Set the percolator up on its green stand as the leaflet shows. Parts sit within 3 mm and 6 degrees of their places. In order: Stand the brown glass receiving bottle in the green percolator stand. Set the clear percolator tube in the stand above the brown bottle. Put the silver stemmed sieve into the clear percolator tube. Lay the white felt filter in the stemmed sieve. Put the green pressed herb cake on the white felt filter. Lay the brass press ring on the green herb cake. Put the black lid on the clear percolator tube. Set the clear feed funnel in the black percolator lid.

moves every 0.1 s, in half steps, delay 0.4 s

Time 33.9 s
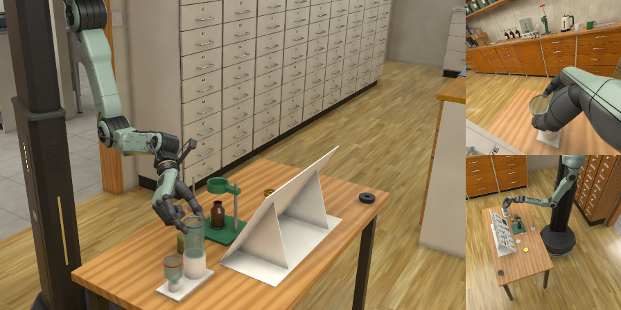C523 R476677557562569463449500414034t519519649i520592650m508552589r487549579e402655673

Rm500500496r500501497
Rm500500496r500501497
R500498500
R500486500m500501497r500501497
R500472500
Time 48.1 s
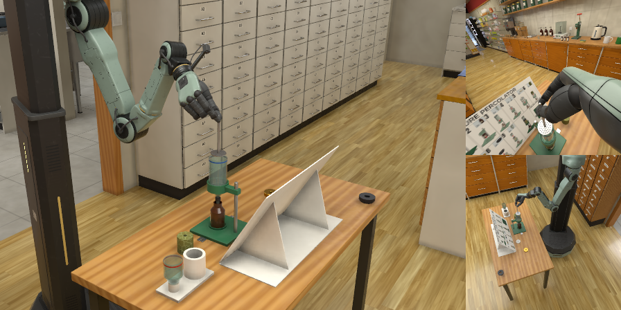C523 R491623622565575488482500402000t520544648i522566650m508554576r486552568e414654683

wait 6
R500504500498500500500
R498510500496500500500
R498512500496500500500
R500512500496500500500
R500516500
R500522500t501509498
R500538500
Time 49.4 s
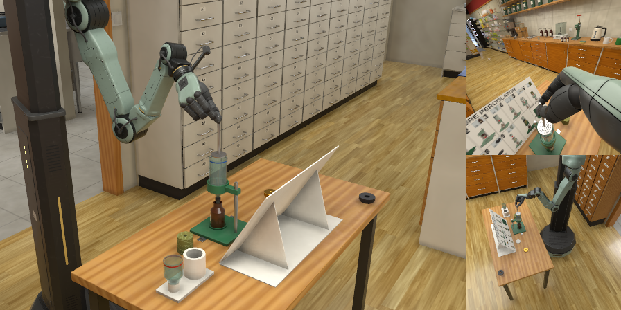C523 R491624622565575487482499402000t520544648i522566650m508554576r486552568e412655684

R500554500
R498562502
R498566502
R500564500
R500556500
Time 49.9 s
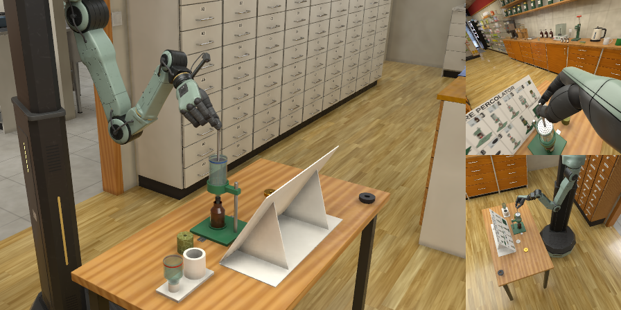C523 R491631622564575486482497402000t520544649i522566650m508554576r486552568e407657687

R498540500
R498524500
R500510500
hold
hold
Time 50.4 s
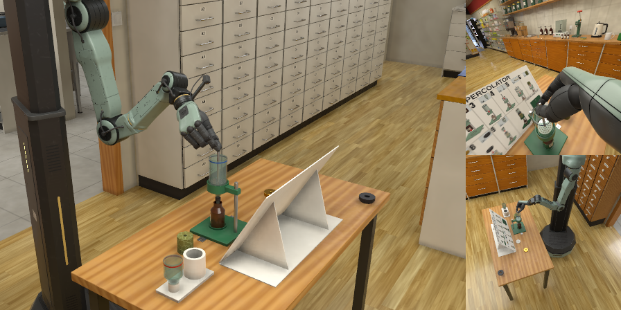C523 R491647622564575486482497402000t520544649i522566650m508554576r486552568e395660693

Rt500505498i501495498
Rt500499500i500499500
Ri500501500
hold
Rt500499500i500501500
Ri500501500
R500498500t500495500i499505500m500500501r500500501
Rt500492500i499510499m500501504r500498505
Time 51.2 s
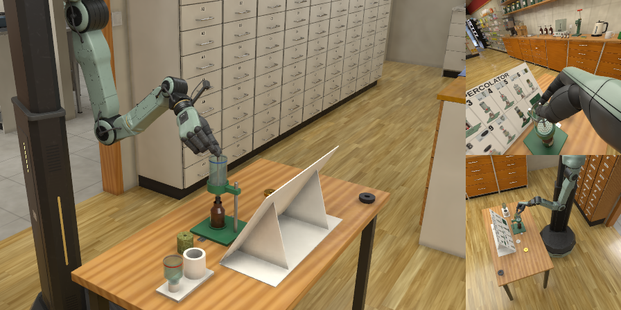C523 R490651622565575486482497402000t520543649i522567651m508554576r486552568e393661694

Rt500490500i499512500m500500506r500497508
Rt500494500i499508500m500499505r500497508
Rm500496506r500499506
R498500502t499500500m500498506r500500504
R488494504t499497500i499503500m500500506
R478490506t500494500i499507500m500500503
R474488508500498502500t500491500i499509500m500501502r500500501
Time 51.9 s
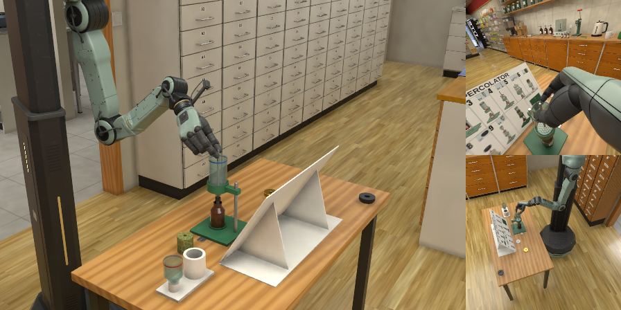C523 R491651622565575486482497402015t520532649i521579650m508554582r487548575e394661694

R476488514502498504500t500489500i499510500
R483488534502496508500t500489500i500510500
R491490556504492514500
R503498576506490522500
R515508586506490528500
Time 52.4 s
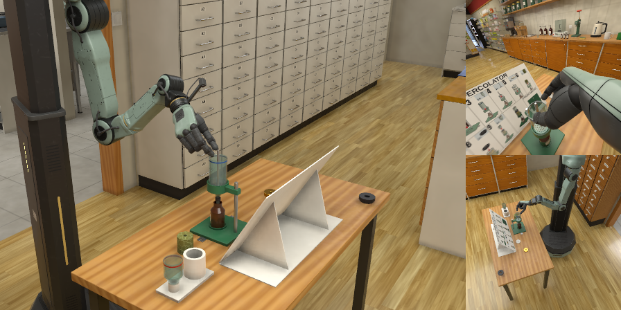C523 R486649623564575486482497402023t519526649i520586650m508552589r487548579e391661695

R535528581505490532500
R553546565505490532500
R565558547506490530500
R572566529506492528500
R570570515504494524500
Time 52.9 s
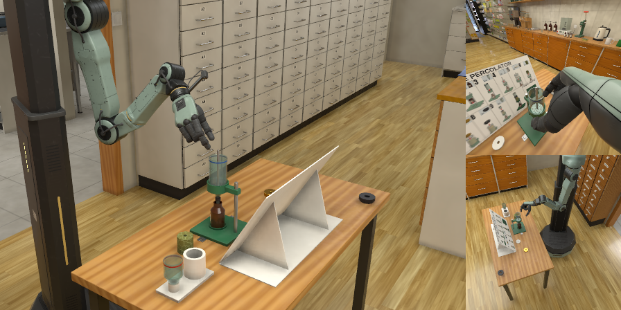C523 R484648640552585492489498401039t519516649i520596650m508552590r487548580e395661696

R568574507502494520500
R568576499502492518500
R568576497502492516500
R564576495502494514500
R562576493500494512500
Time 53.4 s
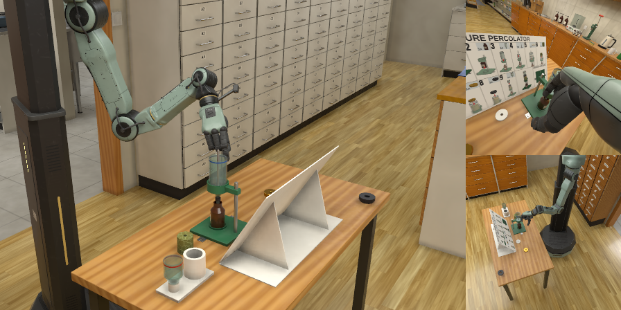C523 R501665651527596498497499400039t519516649i520596650m508552590r487548580e410657696

R558574493500492512500
R554572493500492510500
R546562493498492508500
R538552495498494506500
R528538496500496504500
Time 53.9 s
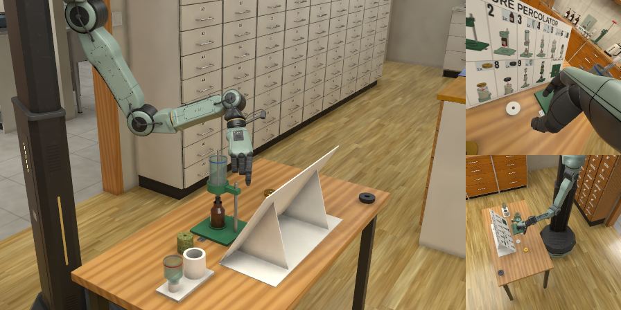C523 R518687651510599500503500400039t519516649i520596650m508552590r487548580e424651695

R518524498500496502500
R510514498
R506510498
R504506498500500500500
hold
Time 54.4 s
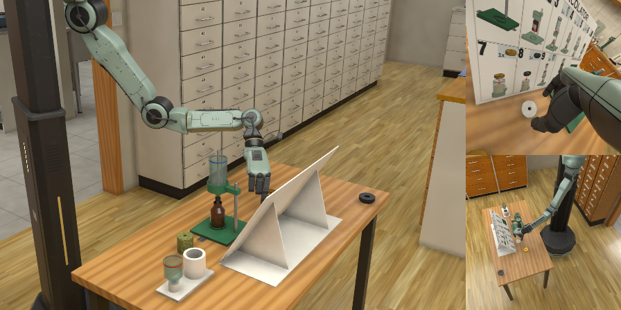C523 R530703650500600500509500400039t519516649i520596650m508552590r487548580e437643693

hold
hold
R500512500
R500526500
R500538500
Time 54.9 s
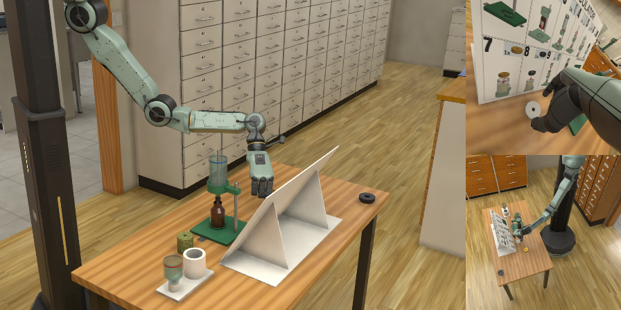C523 R531706649500600500510500401039t519516649i520596650m508552590r487548580e439641693

R500542500
R500534502
R500520502
R500508500
hold
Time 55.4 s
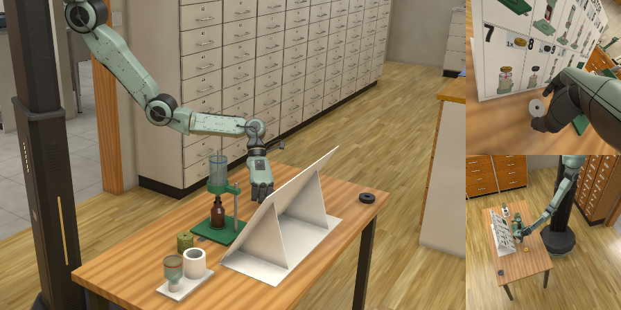C523 R531712649500600500510500401039t519516649i520596650m508552590r487548580e440641693

hold
Rt500506500i500497500
Rt500507500i500495500
hold
Rt500505500i500495500
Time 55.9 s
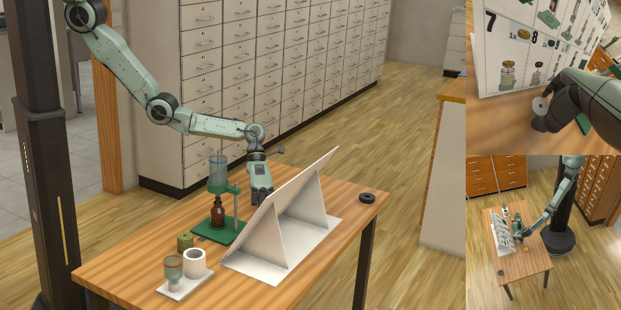C523 R532716649500600500510500401039t519515649i519596650m508552590r487548580e441640692

Rt501504500i501494500
hold
Rt501504500i501494500
Rt500504500i500494500
Rt500505500i500494500
Ri501493500
Rt500505500i501493500
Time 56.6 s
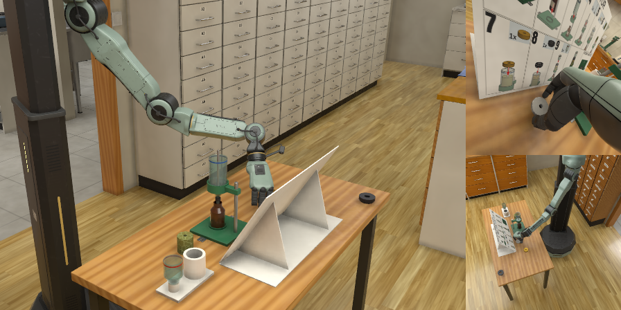C523 R532715649500600500510500401031t520522649i519591650m508552590r487548580e441640692

Rt500505500i501492500
Rt500503499i501495499
Rt500506498i501491498m500500498r500500498
Rt501510498i502487498m500499496r500500496
Ri502489498
Rt501506499i501492499m500500496r500500496
Rm500500496r500500497
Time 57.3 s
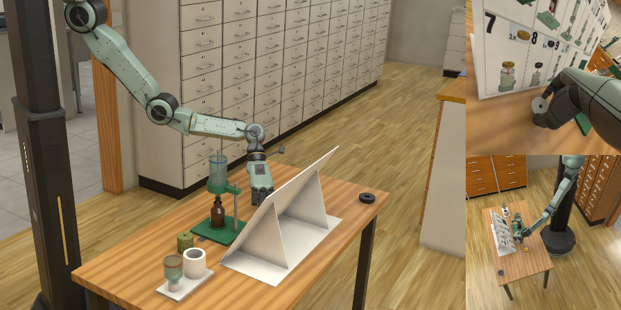C523 R532715649500600500510499401027t519525649i519589651m508552590r487548580e441640692

Rr500501497
R498500502m500501497r500501498
R498486502
R494460498500498500500
R486434492500494500500
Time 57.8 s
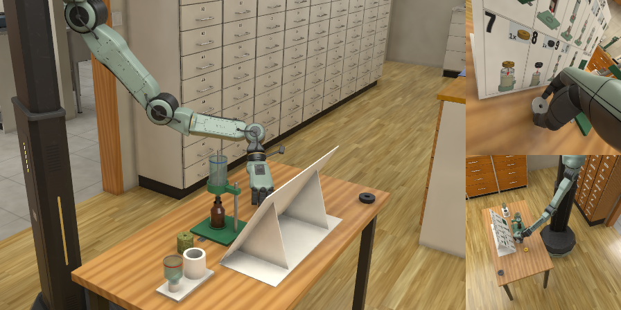C523 R532715649500600499510499401025t520525648i519588650m508552584r487548574e441640692

R476422486502492500500
R470418482502490500500
R466416479500488502500
R462410477500486502500
R460404477500486502500
